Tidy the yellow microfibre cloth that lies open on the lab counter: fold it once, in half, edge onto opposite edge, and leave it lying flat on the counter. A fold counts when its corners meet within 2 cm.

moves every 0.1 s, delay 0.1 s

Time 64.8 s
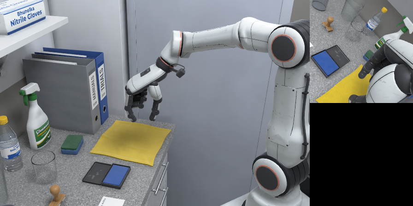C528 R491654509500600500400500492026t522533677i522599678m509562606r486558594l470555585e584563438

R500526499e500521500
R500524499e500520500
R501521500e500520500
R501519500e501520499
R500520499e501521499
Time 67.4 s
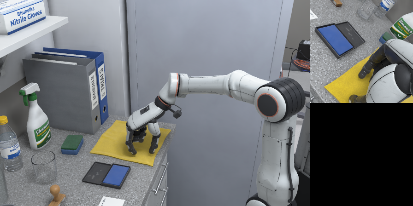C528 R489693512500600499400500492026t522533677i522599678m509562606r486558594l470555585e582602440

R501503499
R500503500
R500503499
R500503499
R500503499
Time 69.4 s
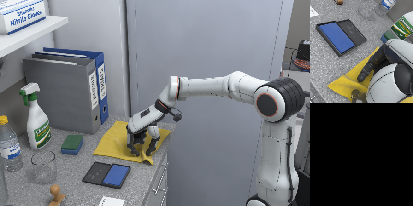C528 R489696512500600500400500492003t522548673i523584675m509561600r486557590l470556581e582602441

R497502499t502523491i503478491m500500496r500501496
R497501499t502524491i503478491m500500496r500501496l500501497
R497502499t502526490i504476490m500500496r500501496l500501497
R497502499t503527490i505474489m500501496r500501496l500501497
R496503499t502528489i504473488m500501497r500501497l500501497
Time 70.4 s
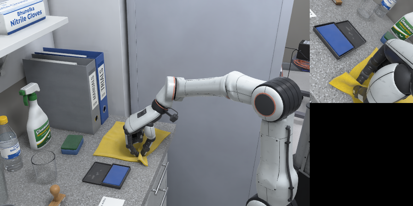C528 R486696511500600500400500492000t522555674i524577675m509564589r486560580l469559572e580602442

R497503499t504533486
R496503499
R496503499
R497503499
R498503499i506468485
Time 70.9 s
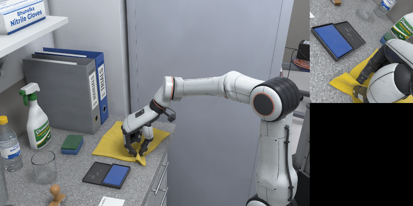C528 R484696511500600500400500492000t522555674i523577676m509564589r486561579l469560572e580602443

hold
R499503499t504534485
Rt504535485i506468484
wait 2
R499497499500499500500i506467484
R499490500t504536485
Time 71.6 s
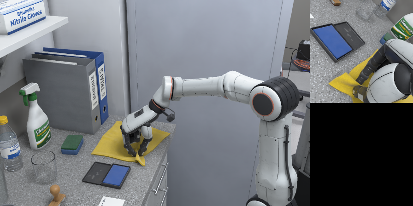C528 R484695511500600500400500492000t522555675i524576676m509564589r486561579l469560572e579602443

R497482502500500500500t504536484
R496477504500502500500t504537484i506466483
R494477505500506500500i506465482
R492480505500510500500
R490483505500512500500
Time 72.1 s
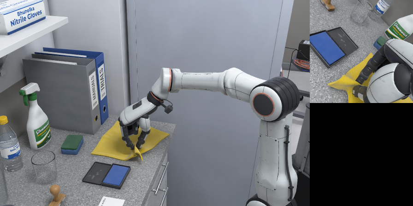C528 R482687513500600500400500496000t522555675i524577677m509564589r486561579l469560572e580602442

R489488505501511500500
R489492504501511500500t505537483
R489494504501512500500
R489496504501512501500
R489498503501511501500
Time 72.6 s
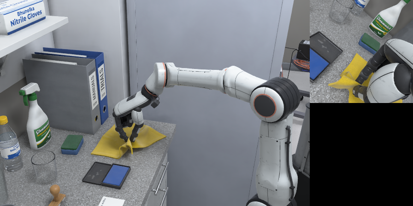C528 R476681516501600499402501518000t521555675i524577677m509564589r486561579l469560572e580602441

R490500502501511500500
R490502500501511500500
R490504500501511500500
R490505500501512500500
R490506500501512501500
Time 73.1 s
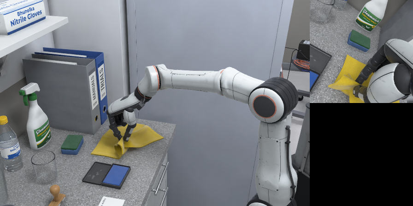C528 R470681517500600499408501539000t521555675i524577677m509564589r486561579l469560572e578602441

R490508499501511501500
R491510499501511500500
R491512499501510500500
R492512498501509500500
R494513498501508500500
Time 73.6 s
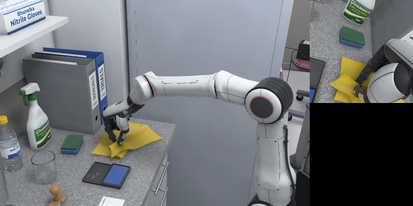C528 R465686517500600500418500557000t520555675i524577677m509564589r486561579l469560572e576602441

R495511499501506500500
R496508499500504500500
hold
R500501499
hold
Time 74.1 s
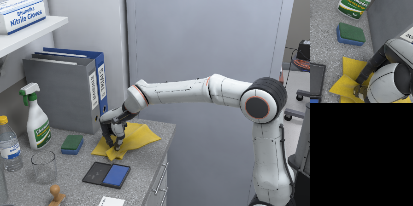C528 R462692517500600499424500565000t520555675i524576677m509564589r486561579l469560572e573603442

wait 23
Rt506536484
Rt505525490i504476489m500500503r500499502l501499502
Rt503501498i500500498m500498510r500496505l501498503
Rt502481501i498520501m500498508r500497511l501497510
Rt502477501i497524501m499499511r500498507l501498506
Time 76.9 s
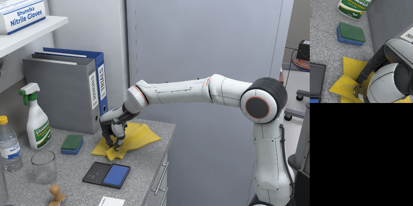C528 R462692517500600500424500565000t520554675i524578676m509562595r486558583l469558575e573603442

Rt501477502i497522502m499500508r500500504
Rt500491501i499508501r500500503l500500502
Rt500499500i499500500m500500503
Ri500498500r500500503l500500502
Rr500500502l500500502
